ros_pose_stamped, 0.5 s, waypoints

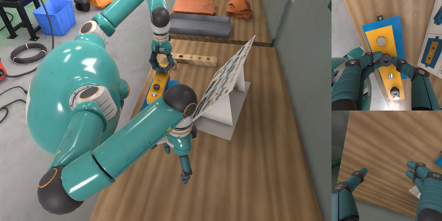R 286 -464 213, 0 -1 -100, -11 99 -1, 86, tips 0 -52 145, 12 51 147, -12 51 147. L 351 39 173, 1 0 -100, 77 -64 1, 17, tips 0 18 144, 12 -17 146, -12 -16 146. Base. Camera 178 -807 784, 15 69 -71, 97 -23 -1
right_pose: {position: {x: 0.2856, y: -0.4640, z: 0.2131}, orientation: {x: -0.056, y: 0.998, z: -0.006, w: 0.000}}
right_gripper: {position: 0.0862}
right_thumb: {thumb_x: 0.0000, thumb_y: -0.0523, thumb_z: 0.1455}
right_index: {index_x: 0.0115, index_y: 0.0509, index_z: 0.1467}
right_middle: {middle_x: -0.0115, middle_y: 0.0510, middle_z: 0.1467}
left_pose: {position: {x: 0.3512, y: 0.0391, z: 0.1735}, orientation: {x: 0.906, y: 0.423, z: 0.005, w: 0.001}}
left_gripper: {position: 0.0173}
left_thumb: {thumb_x: 0.0000, thumb_y: 0.0178, thumb_z: 0.1445}
left_index: {index_x: 0.0115, index_y: -0.0168, index_z: 0.1459}
left_middle: {middle_x: -0.0115, middle_y: -0.0162, middle_z: 0.1460}
base: {forward: 0.0000, left: 0.0000, turn_left: 0.000}

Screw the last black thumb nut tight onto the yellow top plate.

right_pose: {position: {x: 0.2845, y: -0.4637, z: 0.2130}, orientation: {x: -0.056, y: 0.998, z: -0.006, w: 0.000}}
right_gripper: {position: 0.0866}
right_thumb: {thumb_x: 0.0000, thumb_y: -0.0525, thumb_z: 0.1454}
right_index: {index_x: 0.0115, index_y: 0.0513, index_z: 0.1467}
right_middle: {middle_x: -0.0115, middle_y: 0.0513, middle_z: 0.1467}
left_pose: {position: {x: 0.3492, y: 0.0395, z: 0.1735}, orientation: {x: 0.992, y: -0.122, z: 0.009, w: 0.000}}
left_gripper: {position: 0.0032}
left_thumb: {thumb_x: 0.0000, thumb_y: -0.0111, thumb_z: 0.1295}
left_index: {index_x: 0.0115, index_y: 0.0053, index_z: 0.1364}
left_middle: {middle_x: -0.0115, middle_y: 0.0058, middle_z: 0.1362}
base: {forward: -0.0001, left: 0.0000, turn_left: 0.000}
